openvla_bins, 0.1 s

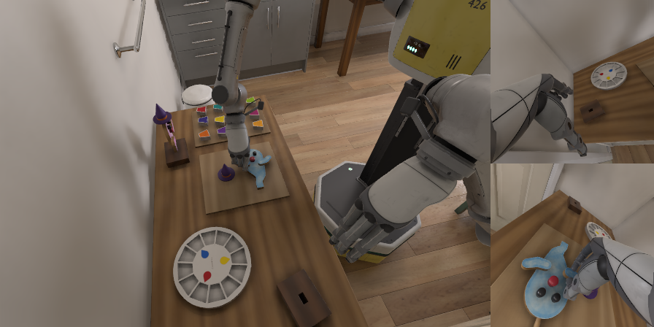R -3 2 848, 6 64 77, 5 77 -64, 6, tips 17 36 123, 18 68 124, 7 49 68, -11 46 60. L 208 105 430, 7 63 77, 85 -44 29, 104, tips 9 10 133, 25 -112 135, 6 -113 135, -11 -113 131. Camera 689, -7 -63 -77

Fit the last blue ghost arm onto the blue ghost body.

128 129 128 128 128 128 0 128 128 128 128 128 128 128 128 128 128 128 128 128 128 128 128 128 128 255 128 128 128 128 128 128 128 128 128 128 128 128
